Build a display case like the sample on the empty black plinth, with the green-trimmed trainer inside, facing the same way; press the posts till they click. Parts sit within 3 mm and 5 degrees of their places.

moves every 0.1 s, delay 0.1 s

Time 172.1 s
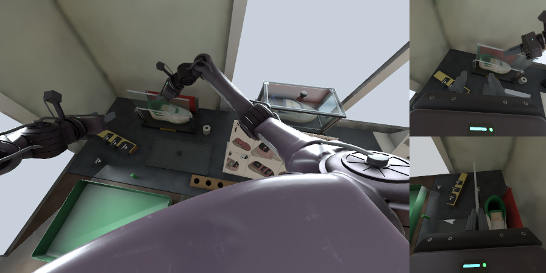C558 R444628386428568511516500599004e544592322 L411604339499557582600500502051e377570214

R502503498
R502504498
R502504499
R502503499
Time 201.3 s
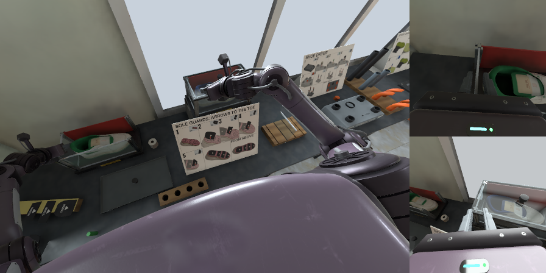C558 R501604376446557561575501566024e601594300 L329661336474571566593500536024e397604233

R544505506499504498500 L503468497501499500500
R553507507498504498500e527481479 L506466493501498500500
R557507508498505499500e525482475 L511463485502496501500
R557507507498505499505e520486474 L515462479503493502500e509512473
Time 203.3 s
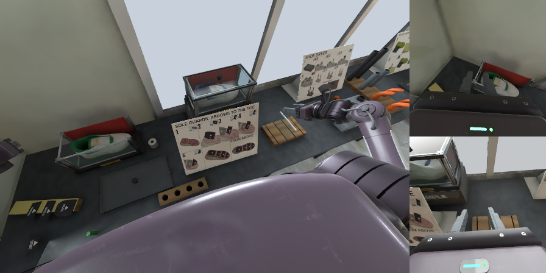C558 R607637378470565570592500539048e615593256 L348603306446558561575500566024e408612207

R522523494500502500500
R515515495500502500500
R508508497
R504504498
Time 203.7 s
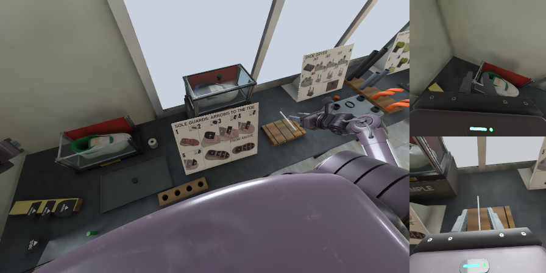C558 R617648376472564572593500536045e615593256 L348603306446558561575500566024e408612207

R501500499
hold
hold
hold
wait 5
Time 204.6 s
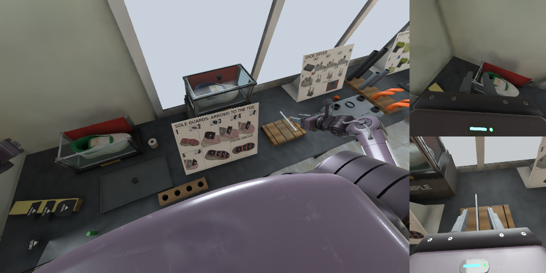C558 R618650376473564572593500536045e615594256 L348604306446558561575500566024e408612207

L499500498
hold
L499500498
hold
R499499499
R499500499500500500492
R496506504498500499500e499503509
R494514509496500498483
R493518511495500498500
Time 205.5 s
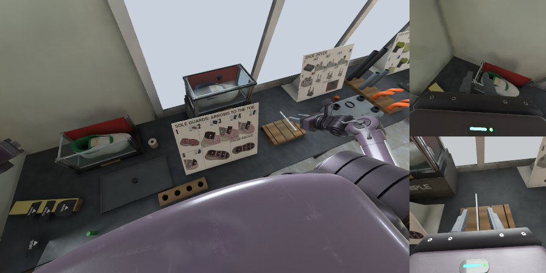C558 R618651377473565571593500536045e614594257 L348604306446558561575500566024e408612207

R494519510495500498485
R496518505497500499500
R498517501499500499496
R499515498
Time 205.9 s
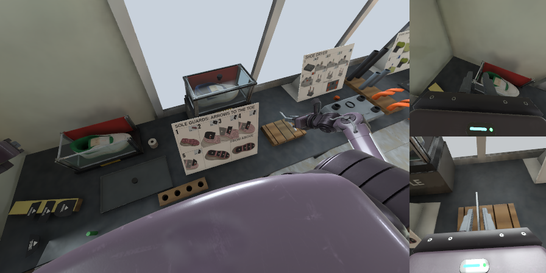C558 R615660381474570566593500536021e614594264 L348604306446558561575500566024e408612207

R499511498
R499507498
R500503499
R500501499
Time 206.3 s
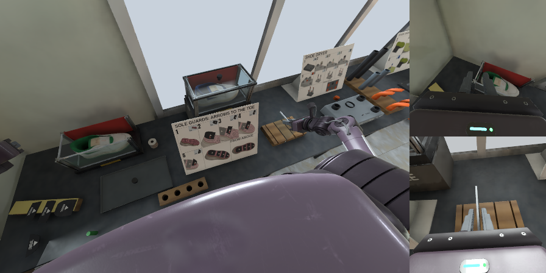C558 R615665381475571566593500536017e613596266 L348604306446558561575500566024e408612207

R500499499500500500503
hold
R499499499500500500483
R499499499
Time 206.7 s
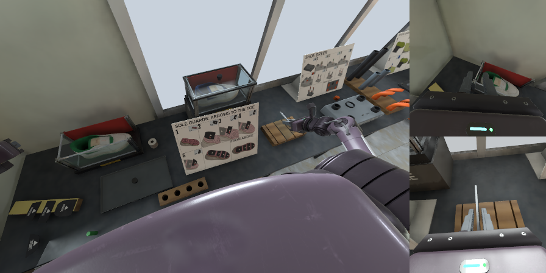C558 R615666381475571566593500536018e613596266 L348604306446558561575500566024e408612207

hold
hold
hold
hold
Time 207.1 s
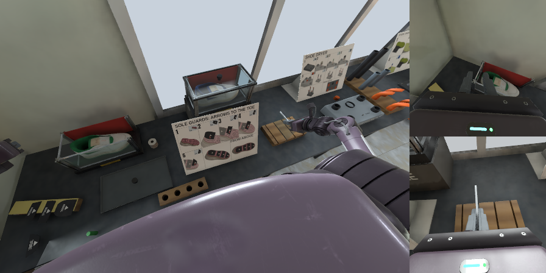C558 R615666381475571566593500536004e613596266 L348604306446558561575500566024e408612207

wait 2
R500487498
R499474499e503496495
R496466501501501500500e503496495
R491463503e502497495
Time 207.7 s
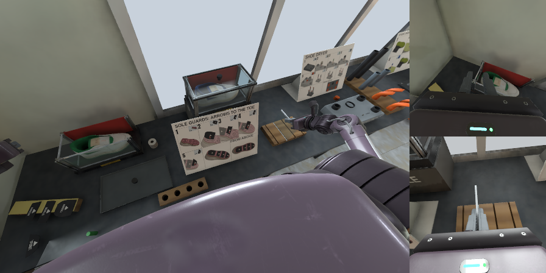C558 R615660381475571566593500536003e614595264 L348604305446558561575500566024e408612207

R482460507502502501500
R474457512504503502500
R471456514505504502500
R471455515505504501500
